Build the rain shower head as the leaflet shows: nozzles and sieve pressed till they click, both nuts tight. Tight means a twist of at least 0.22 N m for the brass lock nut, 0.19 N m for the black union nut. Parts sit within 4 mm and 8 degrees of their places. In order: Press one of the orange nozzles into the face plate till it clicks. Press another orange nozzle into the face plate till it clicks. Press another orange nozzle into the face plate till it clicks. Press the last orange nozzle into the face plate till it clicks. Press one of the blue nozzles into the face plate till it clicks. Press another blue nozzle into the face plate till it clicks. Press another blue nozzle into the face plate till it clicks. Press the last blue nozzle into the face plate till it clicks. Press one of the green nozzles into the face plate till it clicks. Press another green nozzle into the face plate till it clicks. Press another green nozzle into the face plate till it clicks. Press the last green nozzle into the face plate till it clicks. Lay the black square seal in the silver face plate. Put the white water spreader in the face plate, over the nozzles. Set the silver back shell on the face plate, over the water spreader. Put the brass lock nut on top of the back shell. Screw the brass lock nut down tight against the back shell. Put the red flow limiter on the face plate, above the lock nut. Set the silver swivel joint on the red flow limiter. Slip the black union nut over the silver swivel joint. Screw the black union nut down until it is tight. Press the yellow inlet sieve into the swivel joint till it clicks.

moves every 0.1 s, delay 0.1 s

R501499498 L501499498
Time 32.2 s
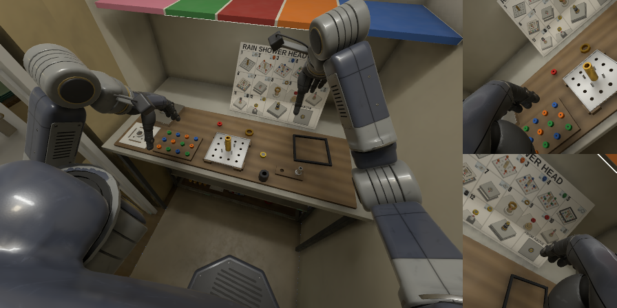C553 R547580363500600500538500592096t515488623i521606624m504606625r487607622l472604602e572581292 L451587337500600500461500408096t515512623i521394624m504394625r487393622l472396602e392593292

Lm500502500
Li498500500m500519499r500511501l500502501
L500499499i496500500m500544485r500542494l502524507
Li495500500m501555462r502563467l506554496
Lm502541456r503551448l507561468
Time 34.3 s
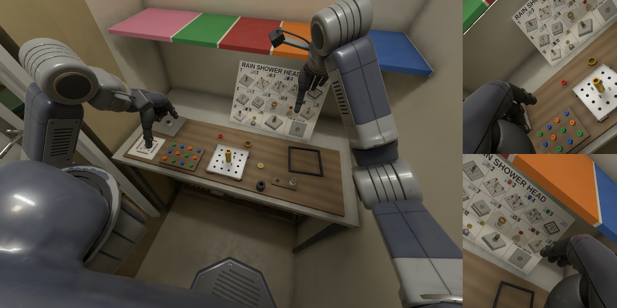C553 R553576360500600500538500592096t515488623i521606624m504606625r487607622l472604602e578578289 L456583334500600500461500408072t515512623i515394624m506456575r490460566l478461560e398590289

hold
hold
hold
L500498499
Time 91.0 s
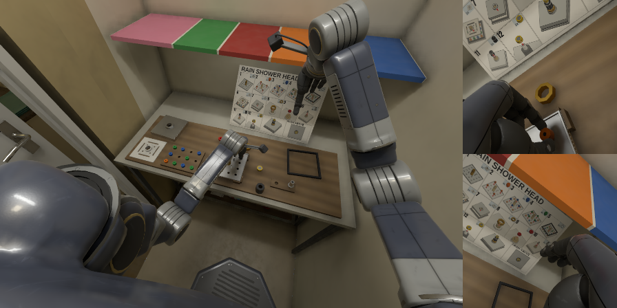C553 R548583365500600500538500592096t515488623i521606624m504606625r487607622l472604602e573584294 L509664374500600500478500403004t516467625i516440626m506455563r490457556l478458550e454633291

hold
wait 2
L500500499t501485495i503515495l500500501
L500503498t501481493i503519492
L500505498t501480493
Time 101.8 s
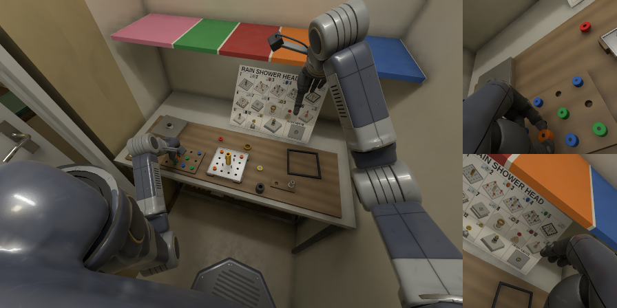C553 R548583365500600500538500592096t515488623i521606624m504606625r487607622l472604602e573584294 L441658366500600500486500401004t516467624i516441625m507456564r490459557l479459552e450637272

L536496491
L536496491r500498499
L536496491
L536496492
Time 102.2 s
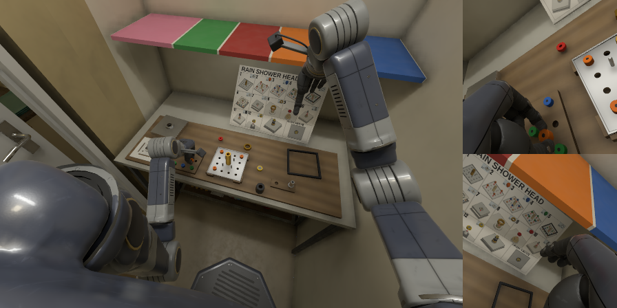C553 R548583365500600500538500592096t515488623i521606624m504606625r487607622l472604602e573584294 L457656362500600500486500401004t516467624i516441625m507455563r490457556l478459551e453638267

L535497492
L535499491
L535501490
L535501489
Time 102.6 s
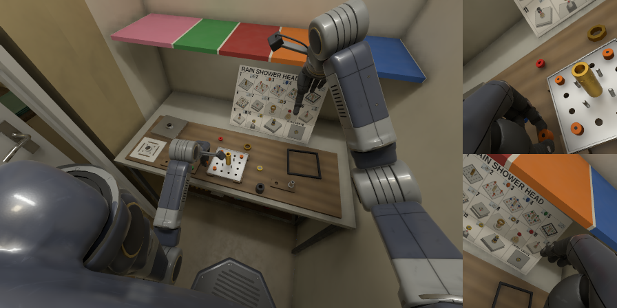C553 R548583365500600500538500592096t515488623i521606624m504606625r487607622l472604602e573584294 L473656359500600500486500401004t516467624i516441625m507455563r490457556l478459551e453638265

L535500490
L535499491
L535499492
L535500493
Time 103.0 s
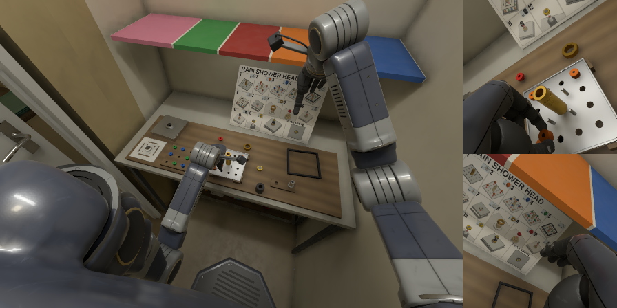C553 R548583365500600500538500592096t515488623i521606624m504606625r487607622l472604602e573584294 L489656355500600500486500401004t516467624i516441625m507455563r490457556l478459551e452638266

L533503493
L528508493
L517514495
L506518498
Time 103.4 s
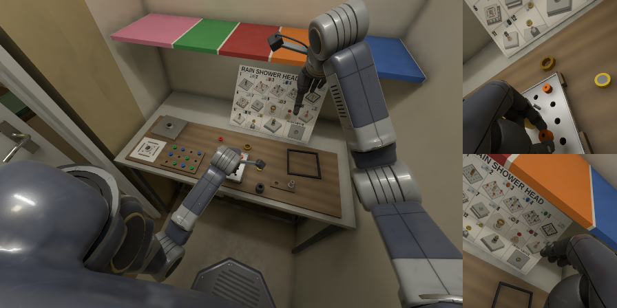C553 R548583365500600500538500592096t515488623i521606624m504606625r487607622l472604602e573584294 L502658352500600500486500401004t516467624i516441625m507455563r490457556l478459551e452637271

L501513499
hold
hold
hold
L500500498
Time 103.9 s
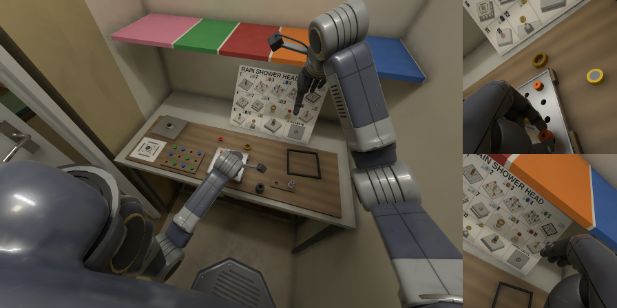C553 R548583365500600500538500592096t515488623i521606624m504606625r487607622l472604602e573584294 L503663352500600500486500401004t516467624i516441625m507455563r490457556l478459551e452637269

L500500497
hold
L499499498
L499499498
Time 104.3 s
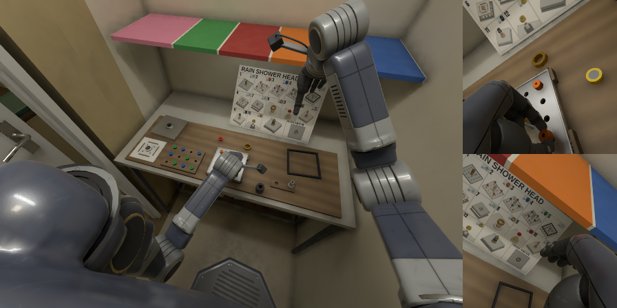C553 R548583365500600500538500592096t515488623i521606624m504606625r487607622l472604602e573584294 L503663352500600500486500401004t516467624i516441625m507455563r490457556l478459551e452637269

hold
hold
L500500499
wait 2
L500501499
L500502499
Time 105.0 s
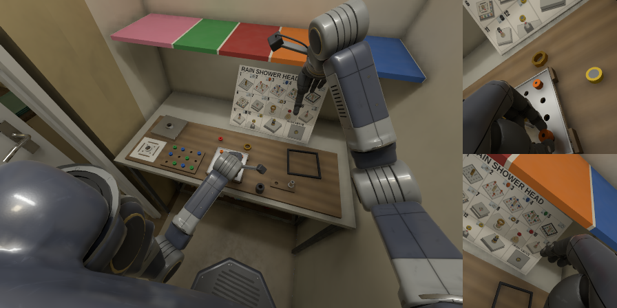C553 R548583365500600500538500592096t515488623i521606624m504606625r487607622l472604602e573584294 L502663352500600500486500401004t516467624i516441625m507455563r490457556l478459551e452638268

L500502499
L500502499
L500502499
L500502499
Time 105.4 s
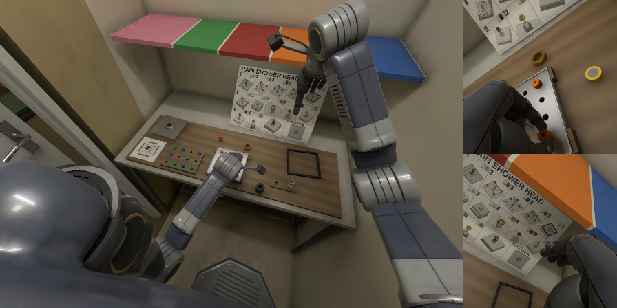C553 R548583365500600500538500592096t515488623i521606624m504606625r487607622l472604602e573584294 L502664352500600500486500401003t516467624i516441625m507455563r490457556l478459551e452638268

L500503499
hold
L500498499
hold
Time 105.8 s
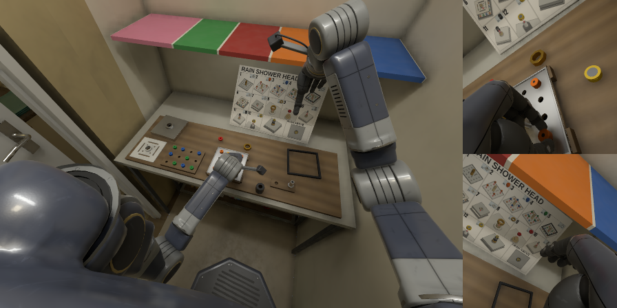C553 R548580362500600500539500592096t515488623i521606624m504606625r487607622l472604602e573581291 L503662349500600500486500401003t516467624i516441625m507455563r490457556l478459551e452634265

L500499499
hold
hold
hold
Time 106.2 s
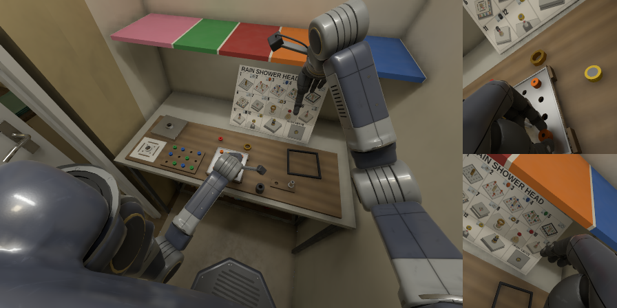C553 R548583365500600500538500592096t515488623i521606624m504606625r487607622l472604602e573584294 L502665352500600500486500401003t516467624i516441625m507455563r490457556l478459551e452638268

L500500499t502486496i502514495
L499503499t503482494i503518493
L499505498
L499507498t502482493i503518493
hold
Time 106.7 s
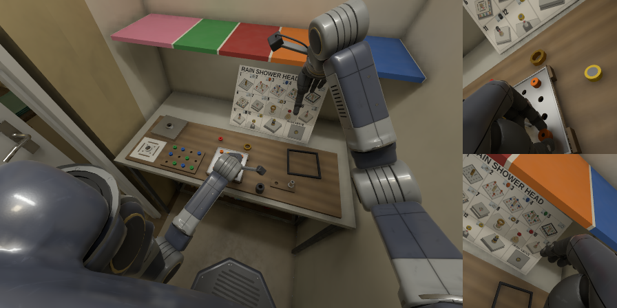C553 R548583365500600500538500592096t515488623i521606624m504606625r487607622l472604602e573584294 L502665352500600500486500401003t517466624i516441625m507455563r490457556l478459551e452638267

L499505498
hold
L499505497
L499505497
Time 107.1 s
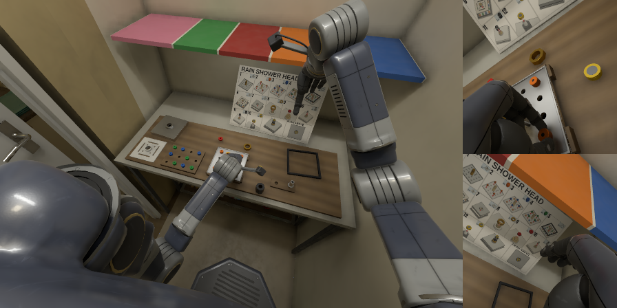C553 R548580362500600500539500592096t515488623i521606624m504606625r487607622l472604602e573581291 L503663349500600500486500401002t516466623i516441625m507455563r490457556l478459551e452634264

hold
L499506498
hold
L499506497
hold
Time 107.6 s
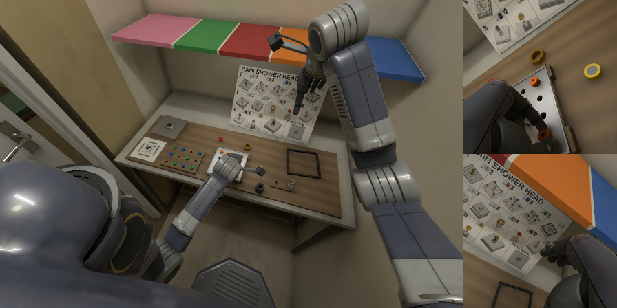C553 R548580362500600500539500592096t515488623i521606624m504606625r487607622l472604602e573581291 L503663349500600501486501401002t516466623i516441625m507455563r490457556l478459551e452634264

hold
L500501499500500500500t501491498i502509497
L500502499499500500500t500499500i500500501
L500501499t500501500i500499500
L500499499t500502500i499497500
L500496499t500503499i499496499
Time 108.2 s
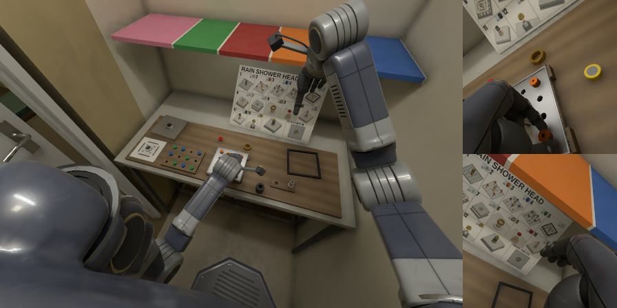C553 R548580362500600500539500592096t515488623i521606624m504606625r487607622l472604602e573581291 L503663349501600501486501401005t516468624i516441626m507455563r490457556l478459551e452634264

L499492499t500505500i500494500m500500502r500501502l500501502
L499488499i500495500m500503504r500502505l501503503
L499488499t499502501m500501507r500501504l500502505
L500492499t499501501m500500504r500503504l500501503
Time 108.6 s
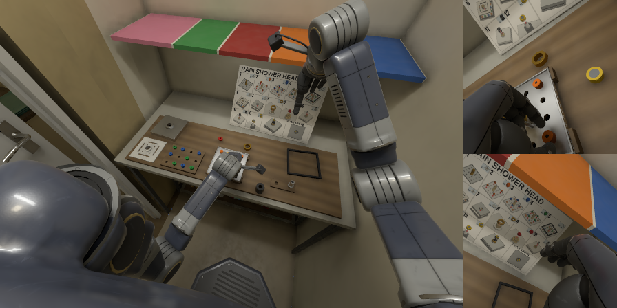C553 R548583365500600500538500592096t515488623i521606624m504606625r487607622l472604602e573584294 L502663352500600500486500401012t516473624i515434625m507456565r490458558l478460553e452637268

Lm499499505r500502504l500500502
L500499499m499500505l501500502
Lr500500502
Lr500500502l500500502
